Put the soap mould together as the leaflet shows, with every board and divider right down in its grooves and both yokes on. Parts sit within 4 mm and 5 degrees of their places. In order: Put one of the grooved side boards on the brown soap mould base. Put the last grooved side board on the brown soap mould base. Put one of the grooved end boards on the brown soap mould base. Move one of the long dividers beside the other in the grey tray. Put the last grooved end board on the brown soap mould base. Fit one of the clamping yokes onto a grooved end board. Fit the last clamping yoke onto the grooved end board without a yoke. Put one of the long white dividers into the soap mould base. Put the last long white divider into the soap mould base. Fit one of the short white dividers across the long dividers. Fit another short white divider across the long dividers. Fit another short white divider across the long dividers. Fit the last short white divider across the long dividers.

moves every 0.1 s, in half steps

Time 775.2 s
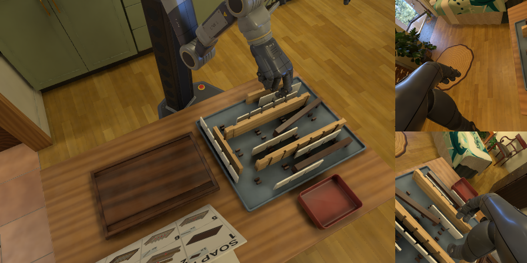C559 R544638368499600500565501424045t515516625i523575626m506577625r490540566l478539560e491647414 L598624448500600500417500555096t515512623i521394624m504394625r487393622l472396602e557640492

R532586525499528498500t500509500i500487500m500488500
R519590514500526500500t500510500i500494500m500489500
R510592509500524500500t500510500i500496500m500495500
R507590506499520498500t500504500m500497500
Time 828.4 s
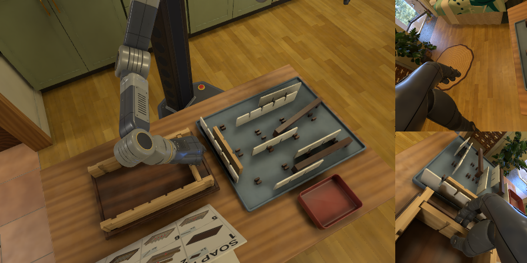C559 R484672330502600503590497543021t515529625i523565625m506565625r490540560l478539554e445631386 L597624447500600500417500555096t515512623i521394624m504394625r487393622l472396602e557640492

hold
Rr500500504l500500503
hold
Rr500500502l500500502
hold
Rr500500501
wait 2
R500498504
hold
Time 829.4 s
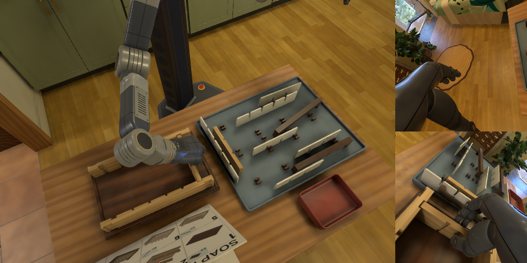C559 R484672330502600503590497543021t515529624i523565625m506565625r490540566l478539559e445631387 L597624447500600500417500555096t515512623i521394624m504394625r487393622l472396602e557640492

hold
R499494503
R501474502
R503454503500502500500
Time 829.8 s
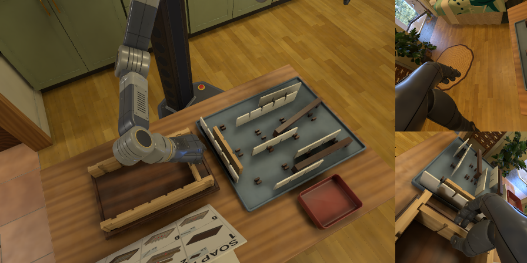C559 R485669330502600503591497542021t515529624i523565625m506565625r490540566l478539559e445631386 L597624447500600500417500555096t515512623i521394624m504394625r487393622l472396602e557640492

R502456506500512500500
R501470508500526500500
R501480513499534498500
R502484514499536498500
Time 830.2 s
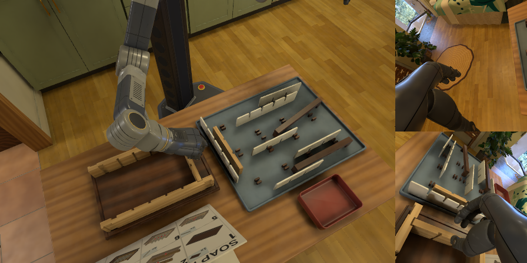C559 R485663331503600503597497523021t515529624i523565625m506565625r490540566l478539559e444634390 L597624447500600500417500555096t515512623i521394624m504394625r487393622l472396602e557640492

R503486516500536500500
R505488517500536500500
R506490519500536500500
R506492519499536498500
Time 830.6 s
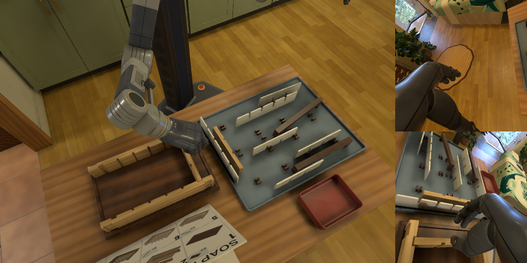C559 R486661335504600502600496496021t515529624i523565625m506565625r490540566l478539559e445641398 L597624447500600500417500555096t515512623i521394624m504394625r487393622l472396602e557640492

R506494519499536498500
R506496519500536500500
R504496520500536500500
R504496520499536498500e511522541
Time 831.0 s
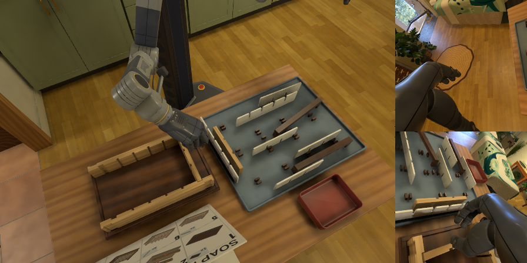C559 R487660338505600500595496468021t515529624i523565626m506565625r490540566l478539559e448647407 L597624447500600500417500555096t515512623i521394624m504394625r487393622l472396602e557640492

R505496517499536498500e513520540
R507498517500536500500e518518538
R505498517500536500500
R504496516498536501500
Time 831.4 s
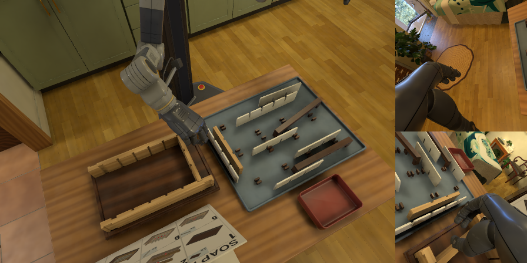C559 R489660341505600499582495443021t515529624i523565626m506565625r490540566l478539559e452651416 L597624447500600500417500555096t515512623i521394624m504394625r487393622l472396602e557640492

R504496516498538501500
R505498517500536500500
R506500519500536500500
R505500517500536500500
